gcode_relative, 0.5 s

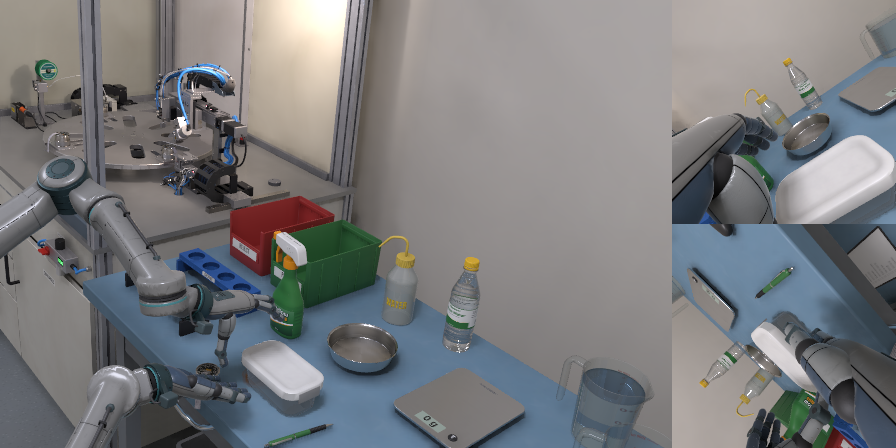R 588 160 1006, 66 59 46, 40 24 -88, 26, tips 55 104 74, 27 140 92, 4 150 97, -18 141 93, -40 121 80. L 619 230 989, 36 15 -92, -71 -59 -37, 93, tips 15 20 117, 21 -114 113, 4 -115 117, -13 -116 114, -28 -111 91. Camera 622 -925 1757, 10 91 -41, 99 -6 10

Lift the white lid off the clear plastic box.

T1 G91 G1 X6.2 Y6.6 Z-5.2 A0.0 B0.0 C0.0 S26.5
T2 G91 G1 X38.4 Y6.1 Z-21.9 A-3.3 B10.1 C-0.7 S93.1
